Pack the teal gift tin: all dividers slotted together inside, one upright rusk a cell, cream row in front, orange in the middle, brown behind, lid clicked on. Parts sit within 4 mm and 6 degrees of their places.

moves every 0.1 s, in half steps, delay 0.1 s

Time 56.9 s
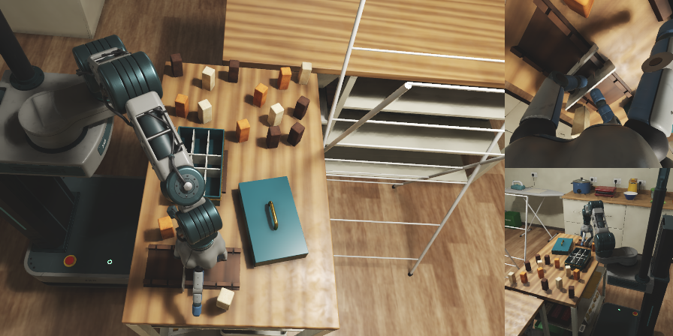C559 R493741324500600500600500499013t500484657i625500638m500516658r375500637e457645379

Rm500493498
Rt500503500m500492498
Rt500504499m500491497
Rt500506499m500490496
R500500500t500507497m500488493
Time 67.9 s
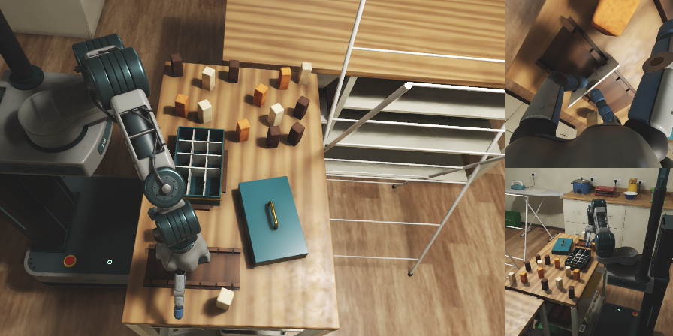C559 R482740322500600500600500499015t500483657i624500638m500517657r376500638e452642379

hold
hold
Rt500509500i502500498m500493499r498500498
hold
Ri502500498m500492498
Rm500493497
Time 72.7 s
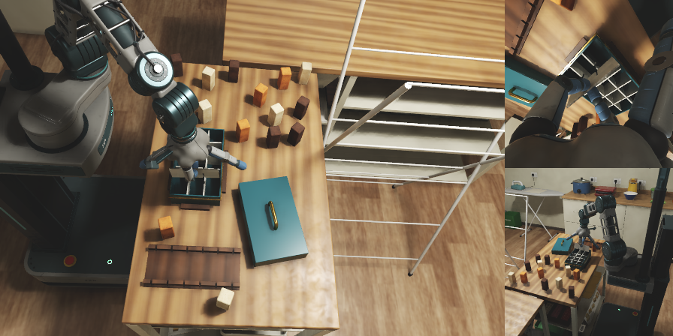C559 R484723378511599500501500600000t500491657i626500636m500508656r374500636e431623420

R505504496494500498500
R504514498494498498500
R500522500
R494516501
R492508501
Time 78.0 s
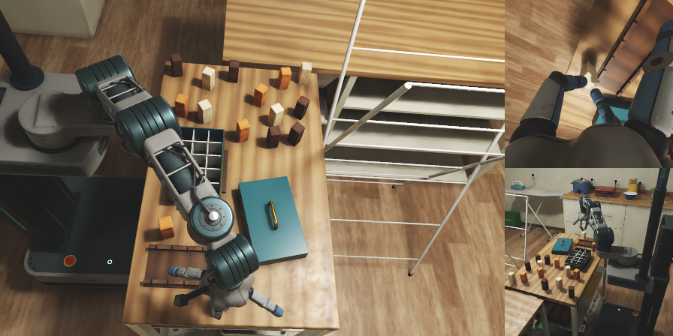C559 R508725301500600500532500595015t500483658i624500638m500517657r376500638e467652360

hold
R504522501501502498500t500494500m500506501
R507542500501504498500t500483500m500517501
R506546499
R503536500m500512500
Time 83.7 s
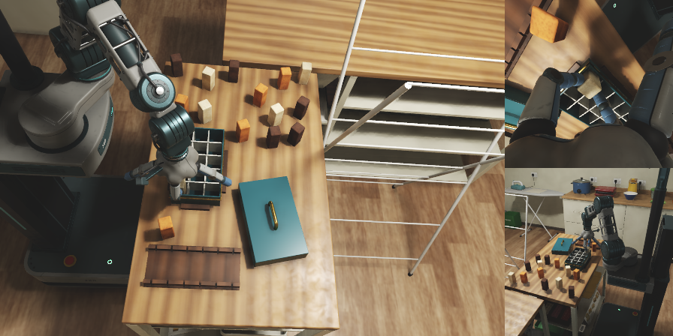C559 R475732372499600502501498600029t500476657i626500636m500524657r374500636e435626414

hold
hold
hold
Rt500501500m500500501
Rt500501500m500501500
Rt500498500m500502500
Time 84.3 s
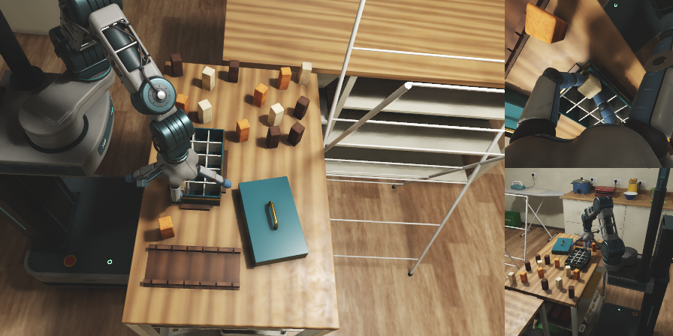C559 R475734372499600501501499600030t500476658i626500636m500524657r374500636e435627414

R500494500t500495500m500504499
R500470500t500490500i499500501m500508500r501500501
R497446493500498500500t500492500m500507500
R490440466500486500500i498500502r502500502
R484450434500472500500
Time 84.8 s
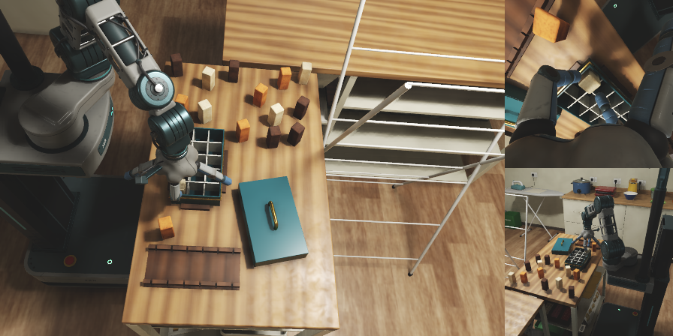C559 R475728371500600501500499600045t500467658i626500636m500532657r374500636e434625416

R478472408500464500500
R476494401500464500500
R477512412498468499500e513524445
R482522430498474499500
R489518460
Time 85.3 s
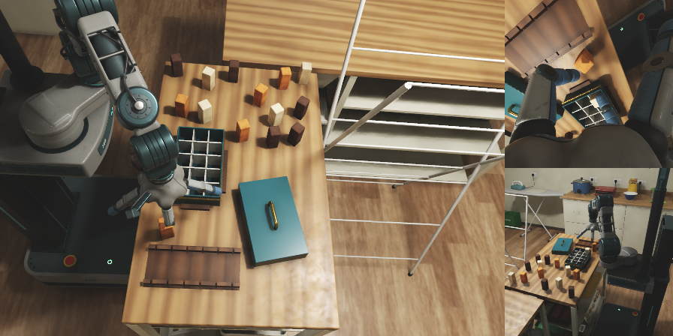C559 R470722350500600501472499596049t500466658i625500638m500533657r376500638e436627406

R496510485
hold
hold
hold
hold
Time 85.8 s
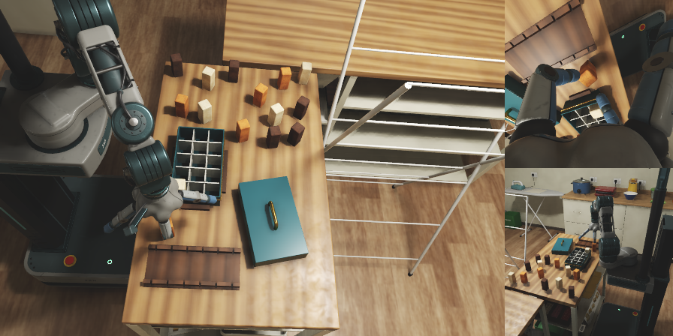C559 R468725345500600500466500594049t500466658i624500638m500533657r376500638e437629402

R504522501
R506544499497504500500
R506548499
R503538500
R500522500
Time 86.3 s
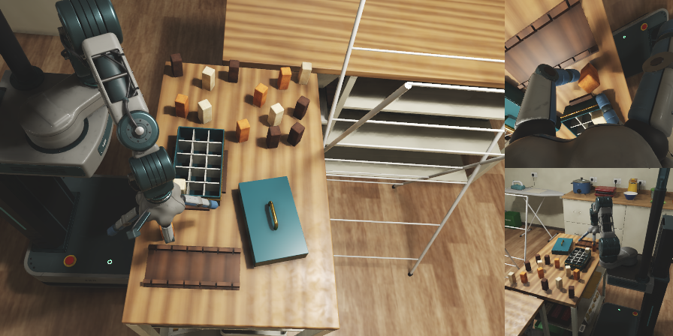C559 R469732345500600499468501595049t500466658i624500638m500533657r376500638e438631400

R500512500
hold
hold
hold
Rt500510500i502500498m500494501r498500498
hold
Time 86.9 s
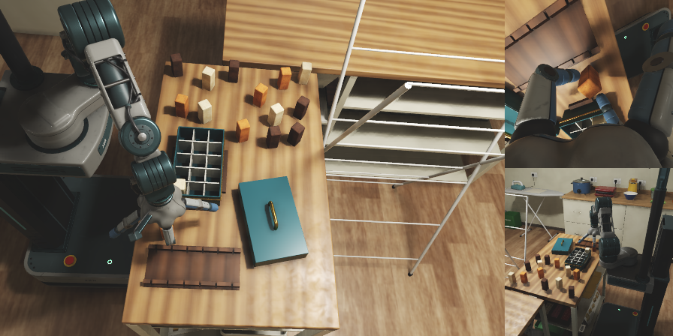C559 R469735345500600499468501595049t500466658i624500638m500533657r376500638e439632399

Ri502500498m500493501
Rm500494500
Rm500496499
hold
Rm500497499
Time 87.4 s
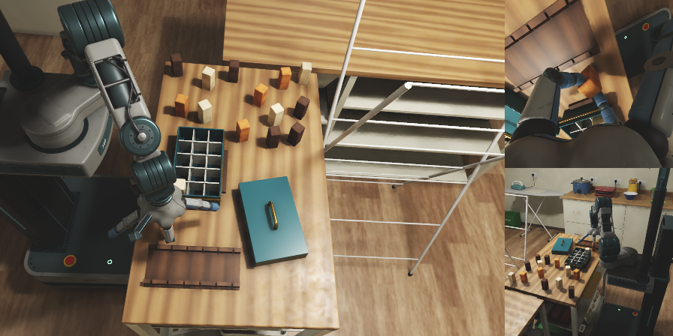C559 R469735345500600499468501595032t500475658i626500636m500526658r374500636e439632399

Rt500502499m500496498
Rm500495498
Rt500503499m500495498
Rm500495498
Rt500503498
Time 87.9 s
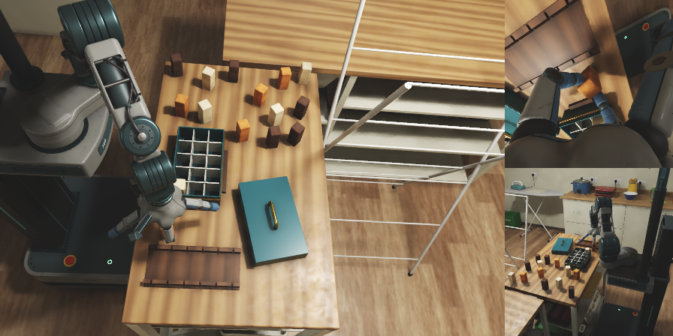C559 R469735345500600499468501595030t500475658i626500636m500524657r374500636e439632399

hold
R500484500500502500500
R499458502500506500500
R504430508500512500500
R510412517500518500500
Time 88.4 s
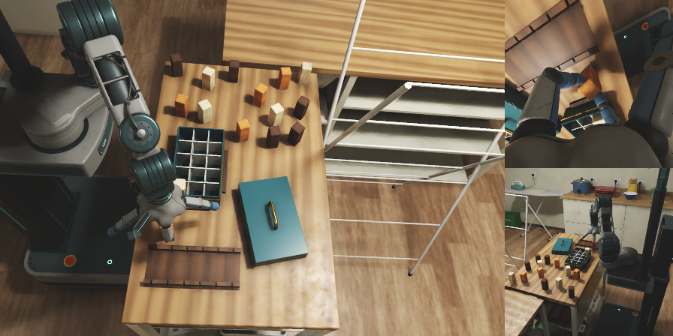C559 R469731345500600499470501595030t500476657i626500636m500524657r374500636e438630400

R523412534502520501500
R534426555502522501500
R545450575502524501500
R553476588502524501500
R551496586501520498500
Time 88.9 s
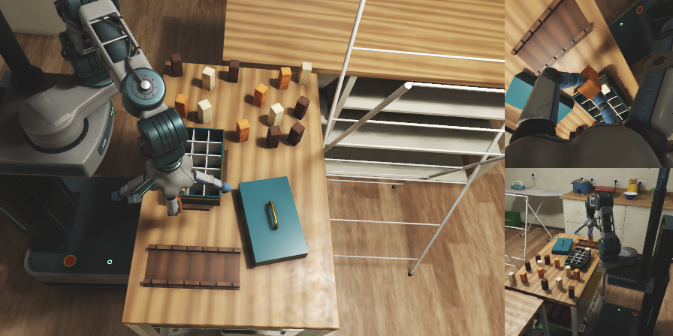C559 R476712356500600499488501599030t500476657i626500636m500524657r374500636e435624412

R546504576501516498500
R531506552500512500500
R515506523
R504504505
hold
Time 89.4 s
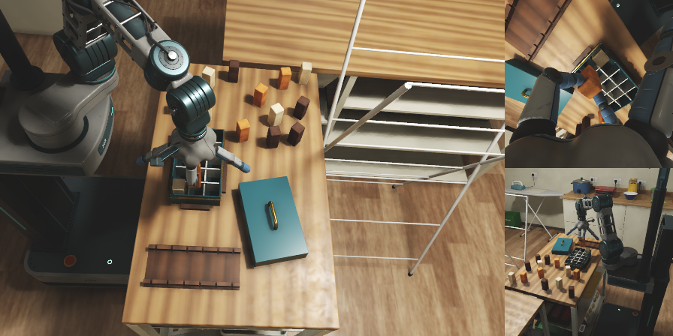C559 R485712372499600499502501600030t500476657i626500636m500524657r374500636e436623419

hold
R504510498506500502500
R506522495508500503500e515516479
R505540496506500502500
R500554500
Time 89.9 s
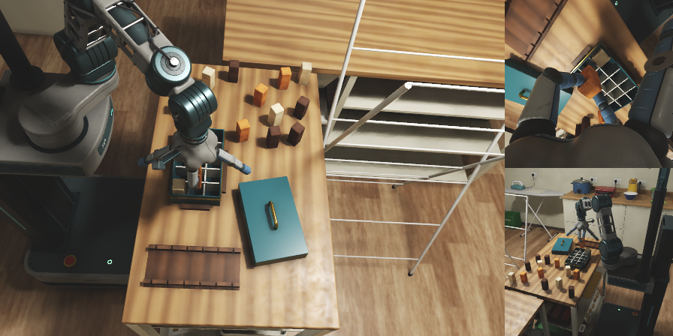C559 R486714372498600502501498600030t500476657i626500636m500524657r374500636e438624417

R500564500
R502568501
R500560500
R499548502
R500530500
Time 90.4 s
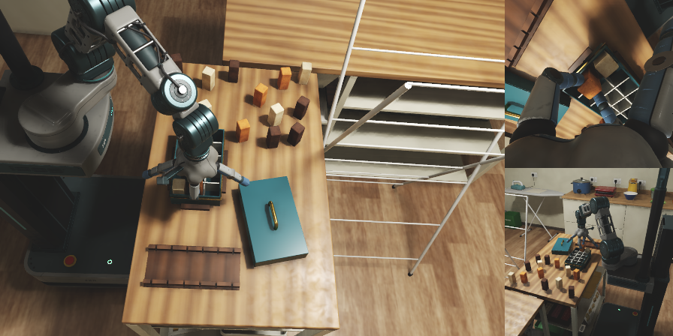C559 R486730372498600503501497600030t500476657i626500636m500524657r374500636e442629412

R500516500
hold
hold
hold
Rt500500501m500500501
Rt500501500m500501500
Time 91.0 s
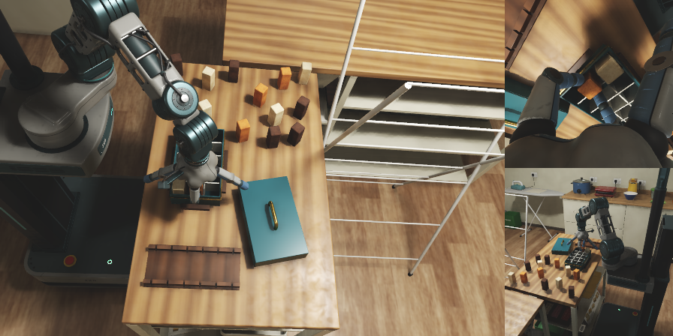C559 R486734372498600503501497600029t500476657i626500636m500524657r374500636e443630411

Rt500498500m500502500
R500494500t500496499m500504499
R500470500t500491500i499500501m500508499r501500501
R505444504
R525436523500496500500t500495501i498500502m500505500r502500502
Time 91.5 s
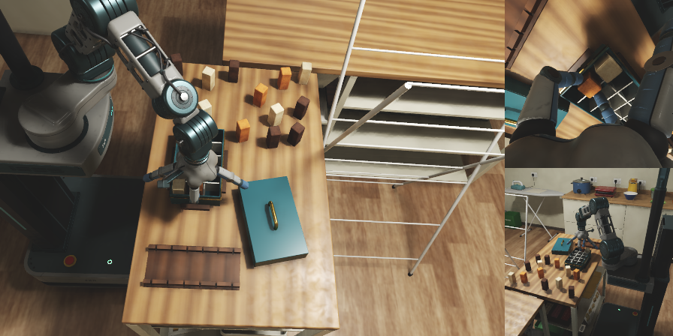C559 R486732372498600503502497600038t500472656i626500636m500529657r374500636e442629412

R550442544500492500500
R570458561500490500500
R578476569500490500500
R580488573498490499500e534516525
R582494574498490499500e537522524
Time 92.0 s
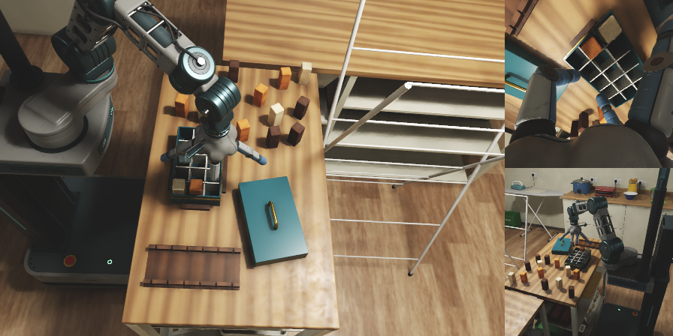C559 R499719383498600502495498600048t500467657i625500638m500533657r376500638e444627419

R582496574500490497500
R580500573501490498500
R582502572501490498500
R582506574500490497500
R582510574500490497500
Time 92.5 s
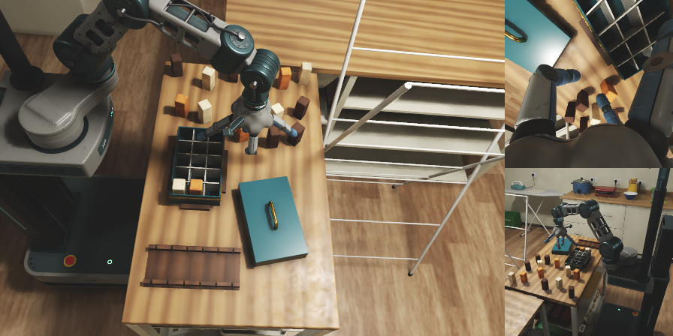C559 R521718403499600501487499599048t500467657i625500638m500533657r376500638e456633424

R579514572500490497500
R568524559500492497500
R550532544500494497500
R528526523501496498500
R510512507
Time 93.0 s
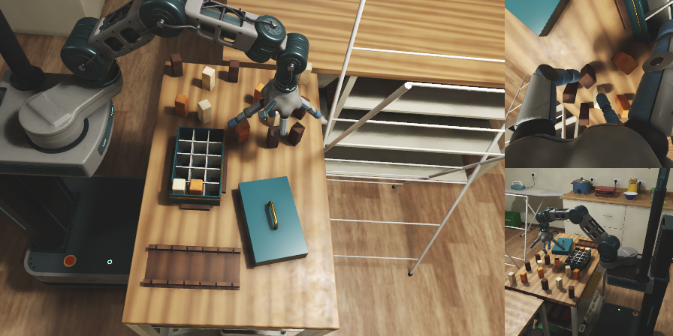C559 R539723420499600500479500598048t500467657i625500638m500534657r376500638e470642429

R501502498
hold
hold
hold
R498522499e503514502
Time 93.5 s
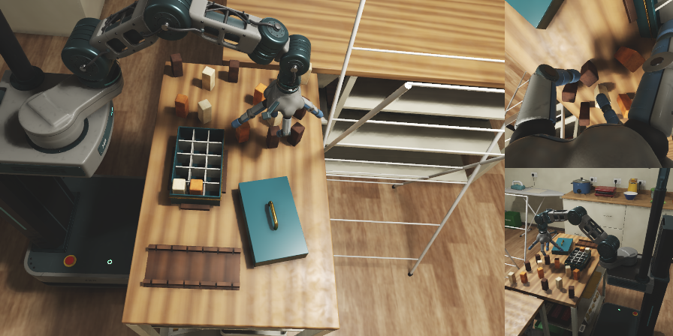C559 R540725421500600500478500598048t500467657i625500638m500534657r376500638e471643429

R500544500500502500500
R500548500
R500538500
R498522499
R500510500
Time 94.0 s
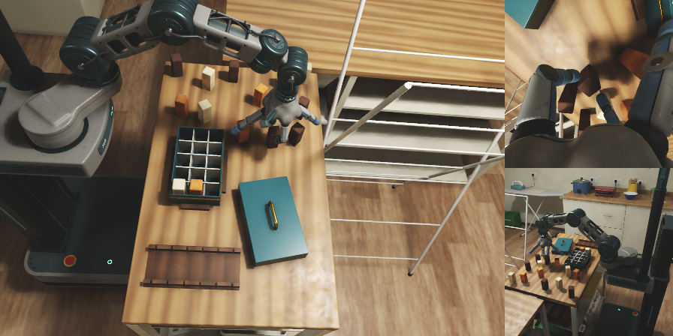C559 R540734421500600500479499598048t500467657i625500638m500534657r376500638e472646429

hold
hold
R500500500
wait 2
Rt500509500i502500498m500494501r498500498
hold
Ri502500498m500493501
Rm500494500
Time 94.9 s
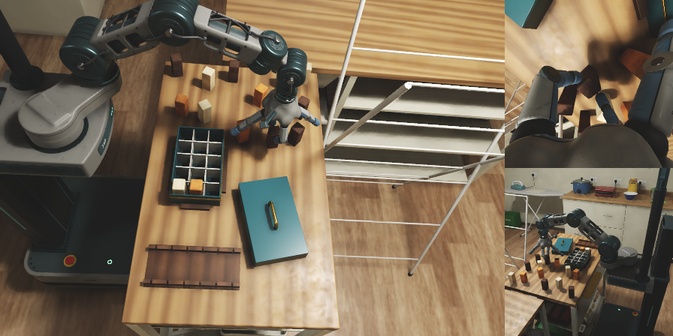C559 R540735421500600500479500598038t500473658i626500636m500530658r375500637e472647429

hold
hold
Rt500501500m500497499
Rt500502500m500497498
Rm500496497
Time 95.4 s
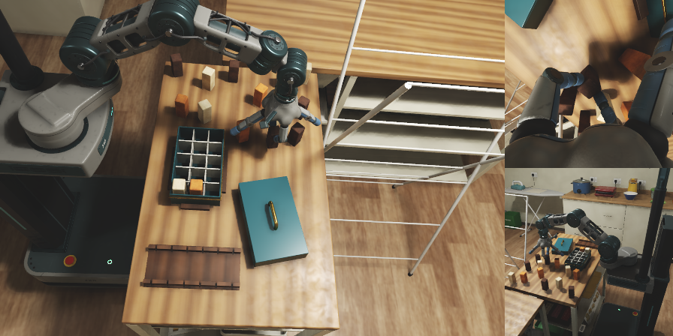C559 R540735421500600500479500598031t500475658i626500636m500525658r374500636e472647429

Rt500503499m500495497
hold
Rt500504498
hold
R498486499500502500500
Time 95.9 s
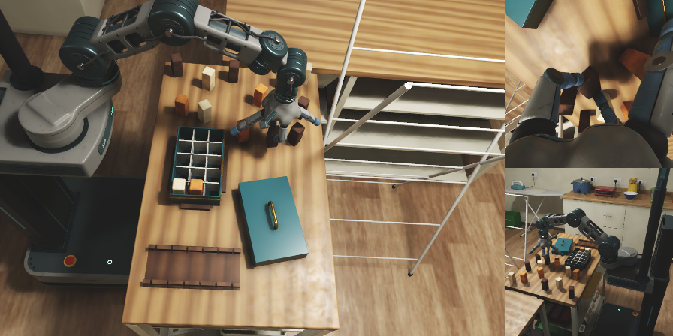C559 R540735421500600500479500598030t500476658i626500636m500524657r374500636e472647429

R497460498500504500500
R485438494500506500500
R465426487500508500500
R439432478500510500500
R420450471500512500500
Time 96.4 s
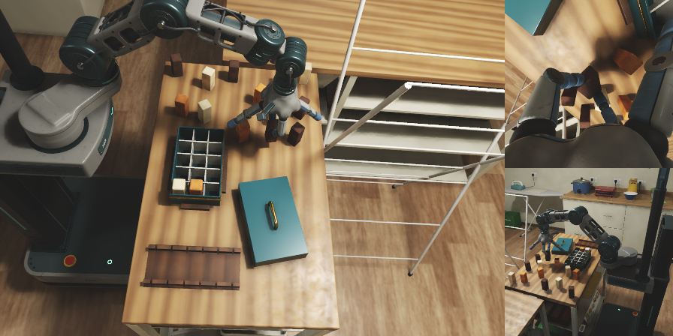C559 R537724419500600500483500599029t500476657i626500636m500525657r374500636e467641429

R407472467500512500500e423460504
R403488467500512503500
R401496466500510503500
R400500464499510502500
R407502467499510502500
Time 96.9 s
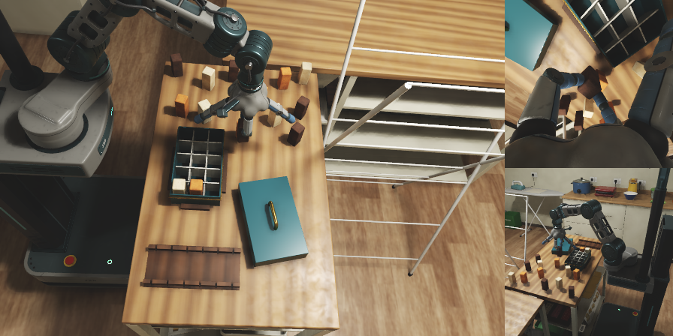C559 R514716411501600501493499600029t500476657i626500636m500525657r374500636e447629430

R420504471499510502500
R445506480
R473506490500502503500
R494504498
hold
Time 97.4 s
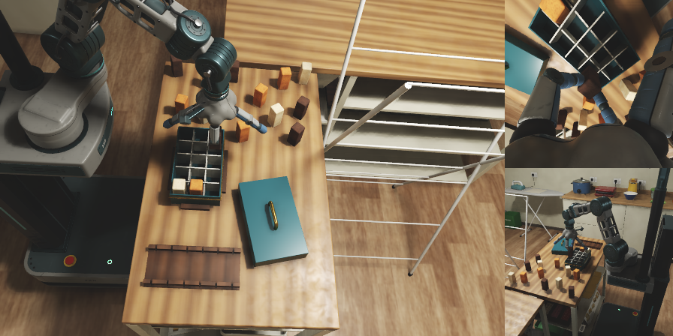C559 R496717405501600500500500600029t500476657i626500636m500525657r374500636e435624430

hold
hold
R503502500496500502500
R504506498
R504516498496500502500
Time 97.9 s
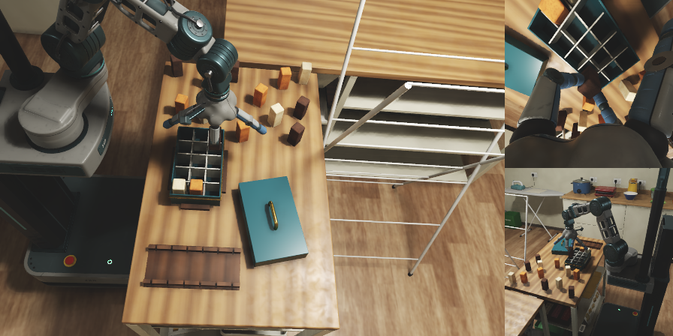C559 R497718405500600500500500600029t500476657i626500636m500525657r374500636e436624430

R501528498
R500546500
R499556502
R500554500e512520494
R500546500
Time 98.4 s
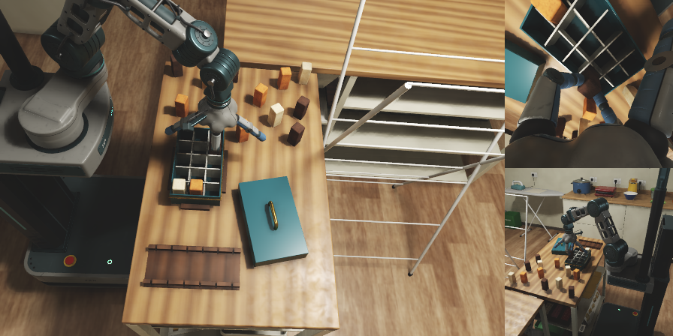C559 R497727404498600498500502600029t500476657i627500636m500525657r374500636e440627429

R500530500
R501514498
hold
hold
Rt500499500m500500501
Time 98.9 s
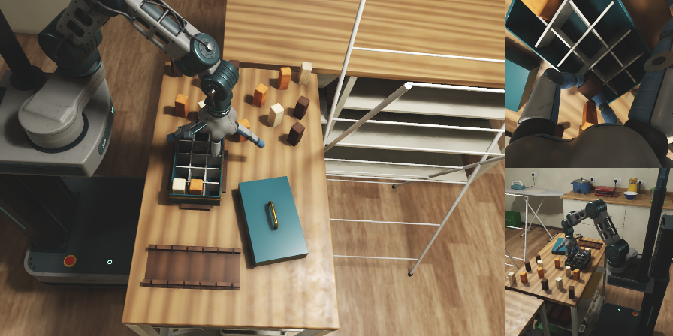C559 R497734404499600498500502600029t500476657i627500636m500525657r374500636e442630429

Rt500499500m500500501
Rm500501500
R500494500t500498500m500503499
R500470500t500495500m500505499
R504446505501500498500t500491500i499500501m500508500r501500501
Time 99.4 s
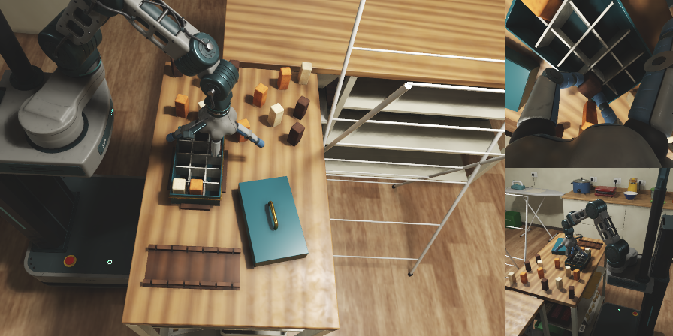C559 R497733404499600498500502600033t500475658i627500636m500526657r374500636e442629429

R523444529500502493500t500493500i498500502m500506500
R548458557501502488500r502500502
R564476576501500486500
R569486582501500486500
R569494585501500486500
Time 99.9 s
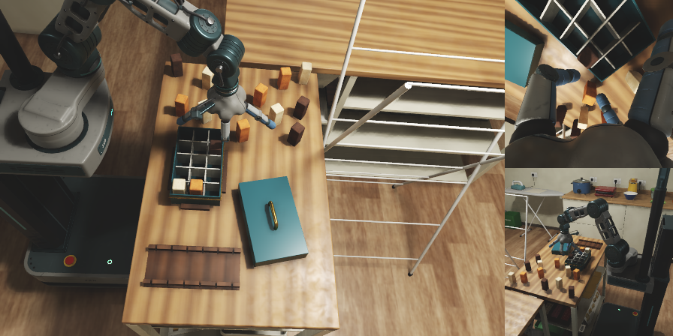C559 R506722414506600498501502600048t500466658i625500637m500533657r375500637e439627433

R569498585502500484500
R571500583502500484500
R569500582502500484500
R571500583500498483500e523526534
R571500583500498483500e524530535
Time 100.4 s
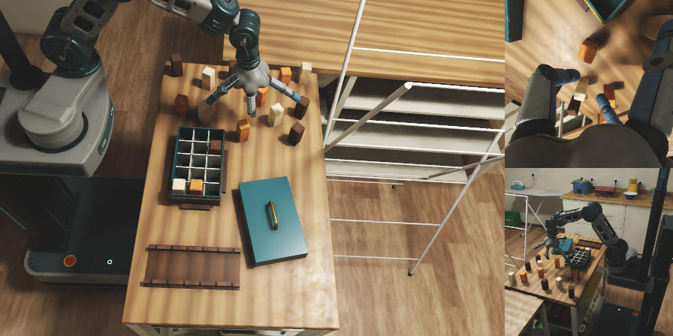C559 R524721436519598499501501600048t500466658i625500638m500533657r376500638e445630441

R568500584500500483500
R570500581500500483500
R571500583502500484500
R571500583503500482500
R572502582501500481500
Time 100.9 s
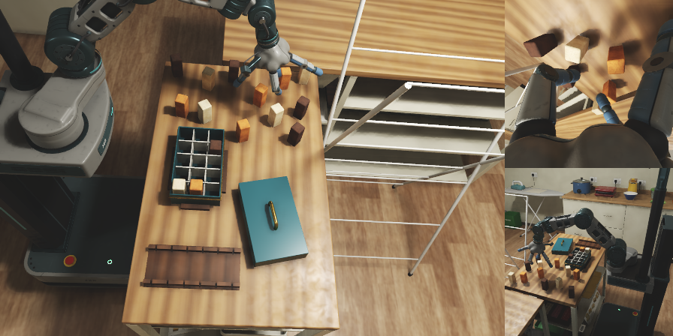C559 R543721458532595499501501600048t500466658i625500638m500533657r376500638e454638450

R569502582500500483500
R571504583500500483500
R570506581500500483500e539558541
R561514569501500486500e536562536
R548518557501500488500
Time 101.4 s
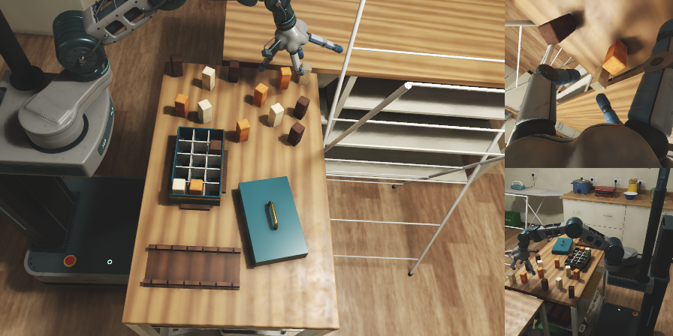C559 R561722480545589499502500600048t500466658i625500638m500533657r376500638e464650461

R528516530
R510508510
R501502498500500497500
R500500500
hold
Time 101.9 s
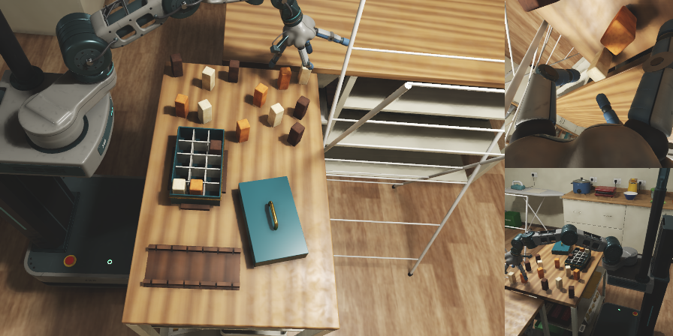C559 R568725488550587499502500600048t500466658i625500638m500534657r376500638e469658465

hold
hold
R500522500
R499542502500502500500
R499548502
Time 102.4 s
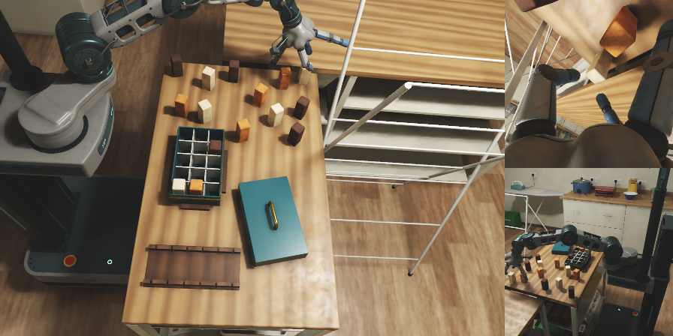C559 R568728488550587499502500600048t500466658i625500638m500534657r376500638e469658465

R500536503
R500522500
hold
hold
R500500500
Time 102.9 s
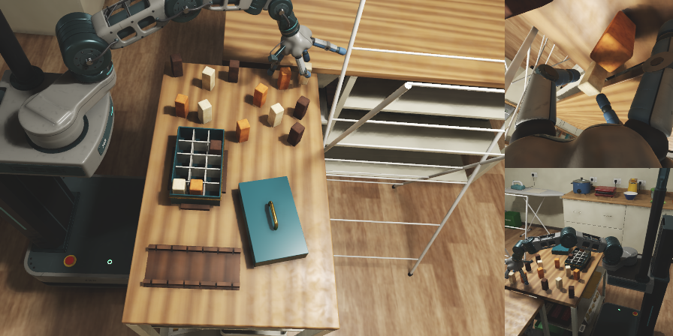C559 R568734488550587499503500600048t500466658i625500638m500534657r376500638e470662465

hold
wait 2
Rt500510500i502500498m500494501r498500498
hold
Rt500508500i502500498m500494501
Rm500494500
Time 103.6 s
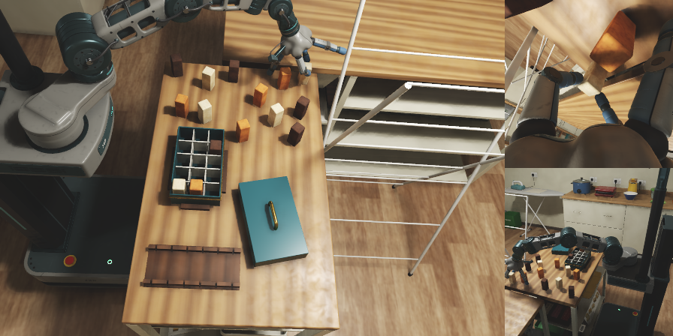C559 R568735488550587499503500600036t500474658i626500636m500529658r374500636e470662465

hold
hold
Rm500497499
Rt500501499m500496498
Rt500502499m500495498
Rm500495498
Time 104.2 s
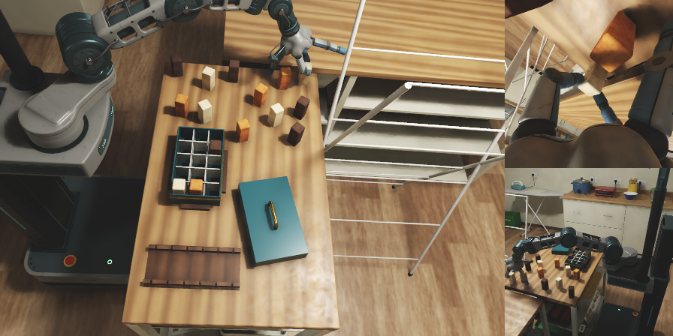C559 R568735488550587499503500600031t500475658i626500636m500525658r374500636e470662465

Rt500503499
hold
hold
R498470499
R495438496
R485412487
